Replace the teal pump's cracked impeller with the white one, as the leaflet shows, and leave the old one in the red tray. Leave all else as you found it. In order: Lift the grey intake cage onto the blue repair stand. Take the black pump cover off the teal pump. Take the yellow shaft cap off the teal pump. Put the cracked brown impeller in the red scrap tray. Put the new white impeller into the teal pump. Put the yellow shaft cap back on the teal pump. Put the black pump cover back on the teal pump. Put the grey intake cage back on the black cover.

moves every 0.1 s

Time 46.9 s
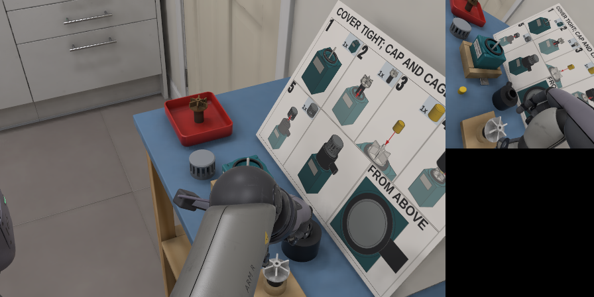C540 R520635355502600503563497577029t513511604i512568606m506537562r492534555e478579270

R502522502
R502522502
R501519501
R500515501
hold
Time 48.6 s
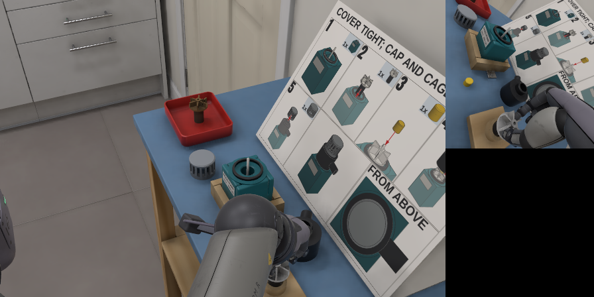C540 R521644356502600503563497578007t513524605i513552605m506537562r492534555e480581271

Rt501510497i502488496m500500497
R499496501t501510497r500500497
R500492501m500500497
R500488501i501491497r500500498
R500485501m500500497r500500498
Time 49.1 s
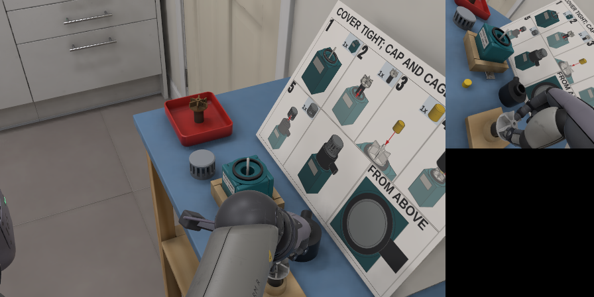C540 R521643356502600503563497578004t513526604i514549604m506537558r492534552e480580271

R500477501r500500498
R500468501500501500500
R500456502t501510497m500500498r500500498
R499449505500502500500
R495448518500503500500e504478513
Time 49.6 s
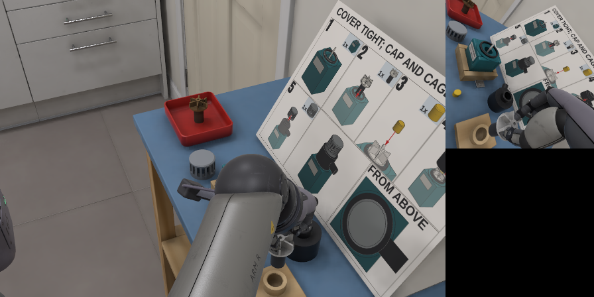C540 R521628356502600503564497577004t513526604i513549605m506537555r492534549e478576271

R492454533500506500500m500501498r500501498e511471526
R489468548500507500500
R487482557500508500500
R486492562500508500500
R486497563500509499500r499501499e516471562
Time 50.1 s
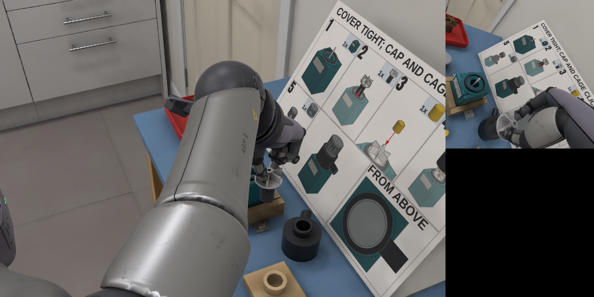C540 R517615375502600503571497570004t513526604i513549605m506538553r492535547e484562288

R486499561500509499500
R487500556500508500500
R489503546501506500500
R491507535501504500500
R494511522
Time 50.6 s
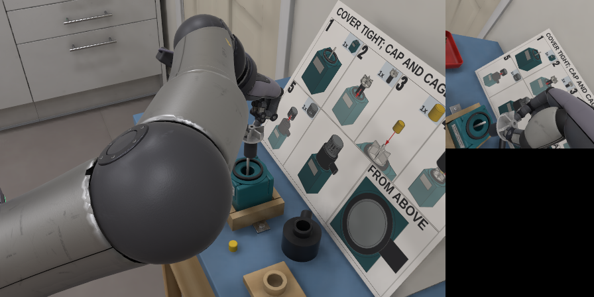C540 R512616397502600502578497562004t513526604i513549605m506538553r491536546e488554311

R496512511
R498508504500501500500
hold
R499501500
hold
hold
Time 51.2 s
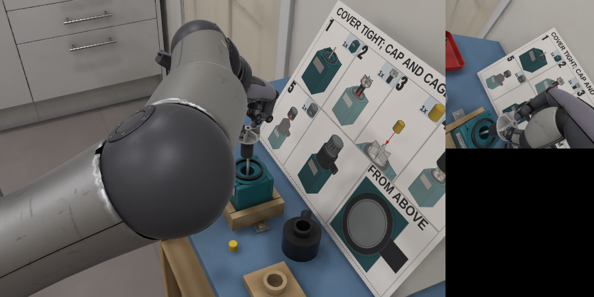C540 R512620399502600502579497561004t513526604i513549605m506538553r491536546e489554315

R501501501
R502502501e503505500
R502503501
R501503501
R500502501
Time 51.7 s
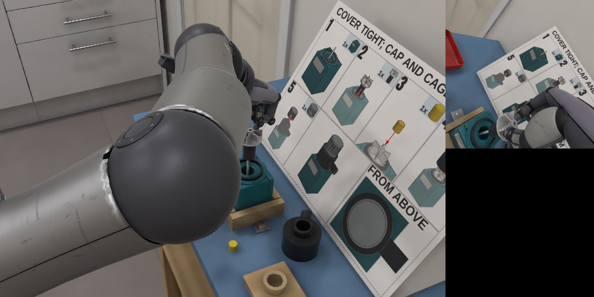C540 R513621400502600502579497561004t513526604i513549605m506538553r491536546e490556315

hold
hold
hold
R498501501
R498503501
R498504501
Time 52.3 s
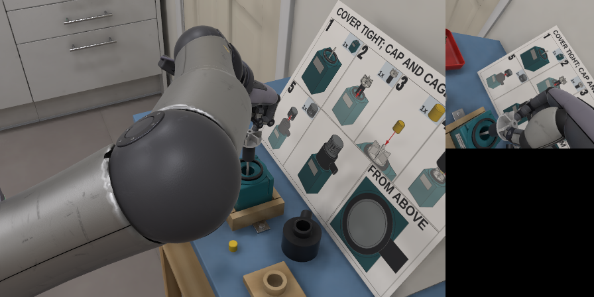C540 R512622400502600502579497561004t513526604i513549605m506538553r491536546e490556315

R499504500
R499503500
hold
hold
hold
R499504500
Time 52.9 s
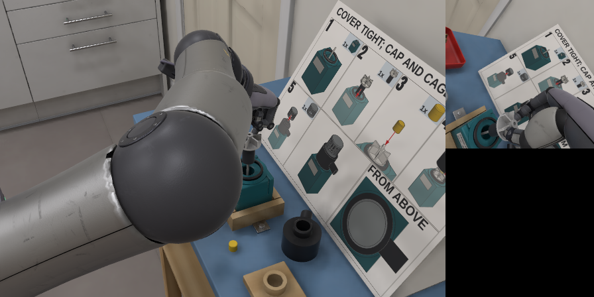C540 R512623400502600502579497561004t513526604i513549605m506538553r491536546e490556316

R499509500
R499518500
R499524501
R499527501
R500527501e507512506
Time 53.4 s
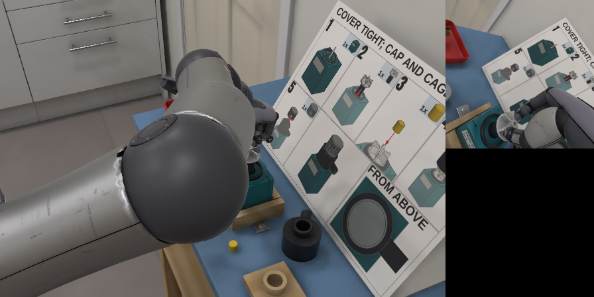C540 R512631400502600502579497561004t513526604i513549605m506538553r491536546e491559317

R500522501
R500517501
hold
R499504501
hold
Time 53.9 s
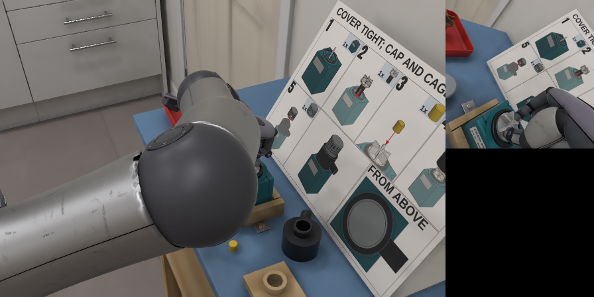C540 R512637400502600502579497561004t513526604i513548605m506538553r491536546e493562319

hold
R499500501t501507498i501493498
R499499501t500502499i500498499
R499498501t500499500i500501500
R499495501t500498500i500502500
R499488501500502499500t500497500i500503500
R499481500500504499500t500496500i500504500
R499480500500509499500t500486500i499516500m500498503r500499504
